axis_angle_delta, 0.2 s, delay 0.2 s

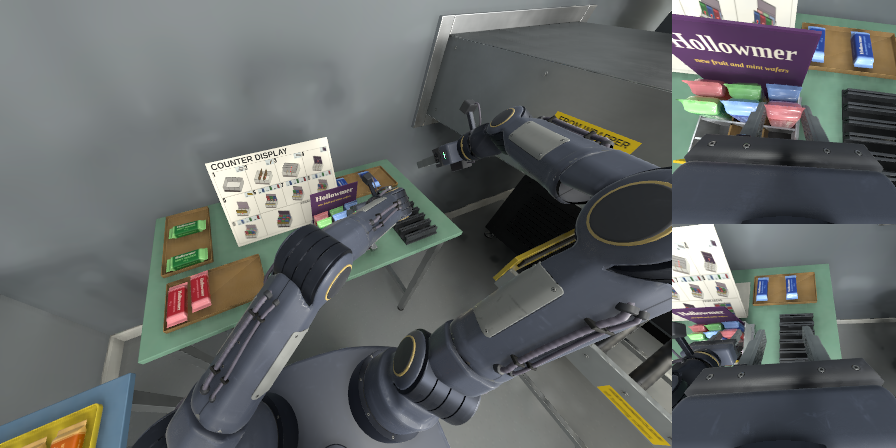R 515 -438 1166, 69 15 -71, 19 -98 -2, 52. L 552 -242 986, 69 16 -71, 19 -98 -3, 49. Base. Camera 48 -24 1533, 63 -18 -75, -27 -96 0

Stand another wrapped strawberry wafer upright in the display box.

right position: 0.0 0.0 0.0
left position: 0.0 0.1 -1.0; rotation: -0.47 -0.24 0.85 1.2; gripper: 5.9
base: 0.0 0.0 0.0
